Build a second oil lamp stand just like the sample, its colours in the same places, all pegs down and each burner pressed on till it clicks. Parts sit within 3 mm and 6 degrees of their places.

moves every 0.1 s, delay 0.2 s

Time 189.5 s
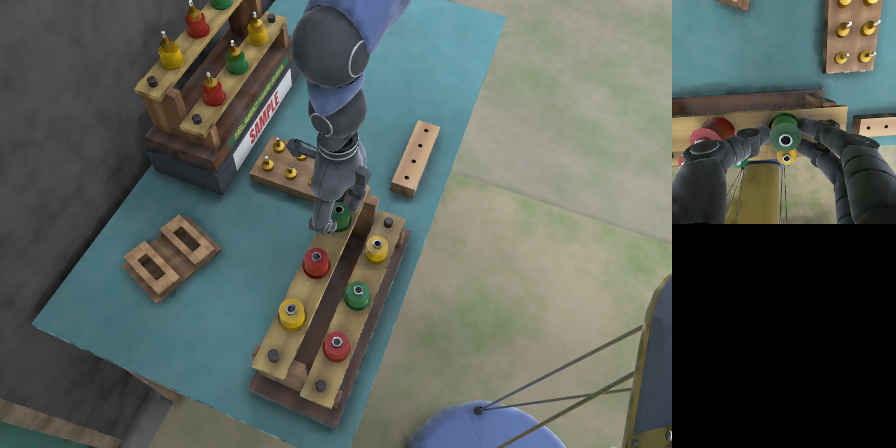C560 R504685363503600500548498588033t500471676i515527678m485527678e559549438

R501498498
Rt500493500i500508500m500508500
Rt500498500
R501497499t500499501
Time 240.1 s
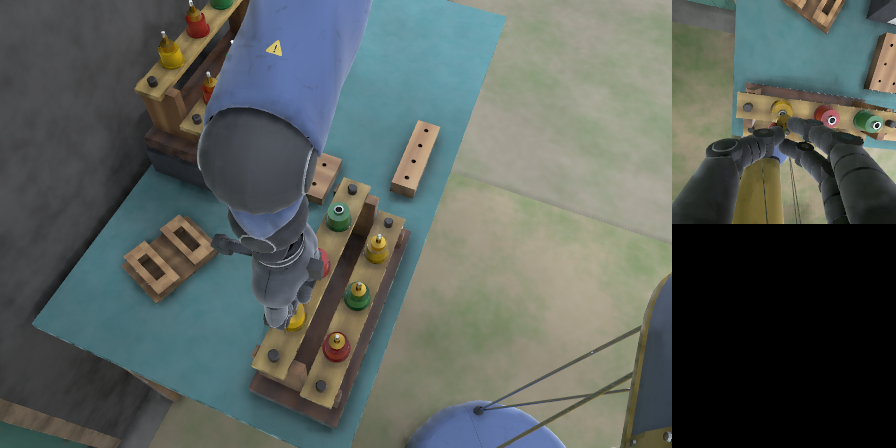C560 R488665316503600508529492595000t500490677i515513679m485504675e519529398

R500505499500499501500
R500512500499499502500
R501511499
R501506498
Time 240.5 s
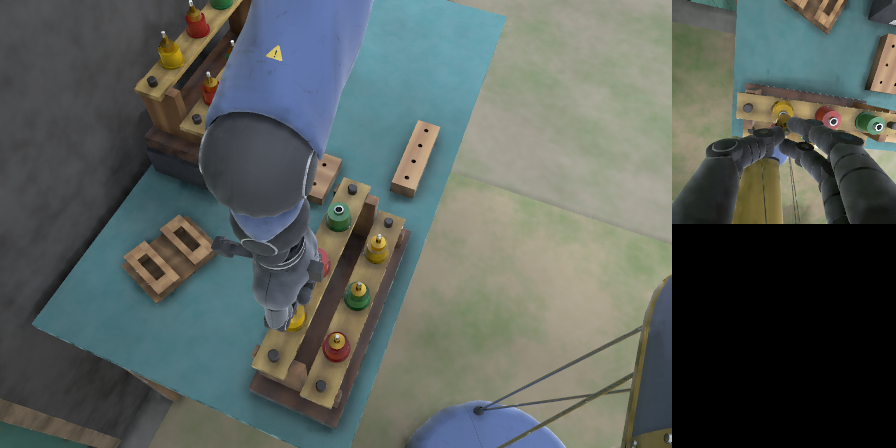C560 R488667316502600508528492596000t500490677i515513679m485504675e519530398

R500503498
R500503498
hold
hold
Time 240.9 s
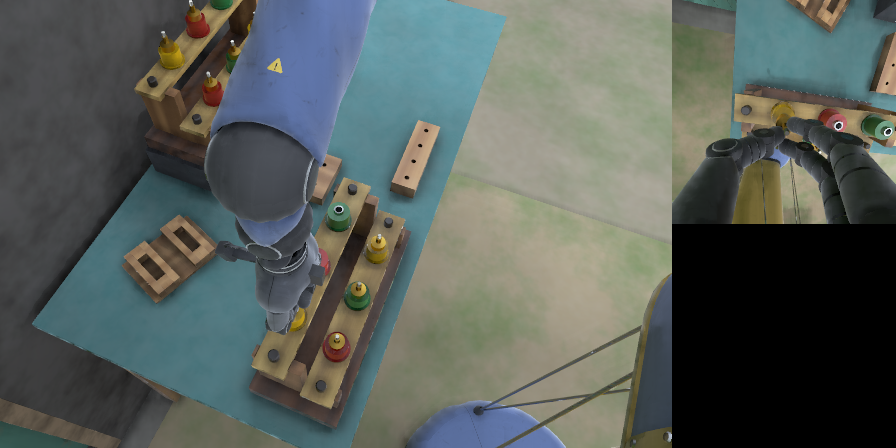C560 R487670316501600507528493596000t500490677i515513679m485504675e519533399

hold
R501505499
R501511499
R501513498
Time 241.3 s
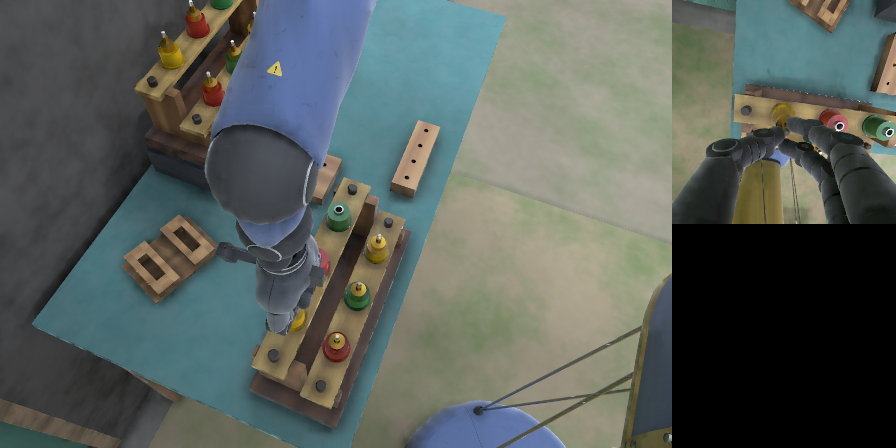C560 R487671316501600507528493596000t500490677i515513679m485504675e519534399

R500511498
R500508499
R501505499
R501505499
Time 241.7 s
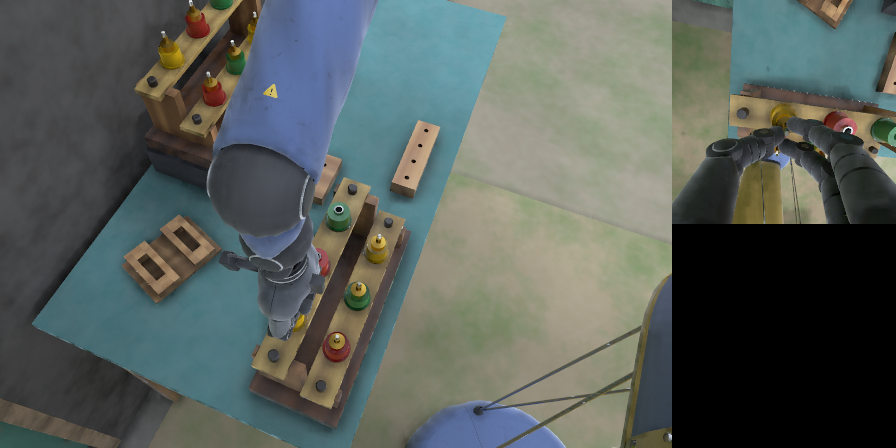C560 R487677316501600507528493596000t500490677i515513678m485504675e517538398

R501504499
R501499499e501498501
R501493499
R500492499
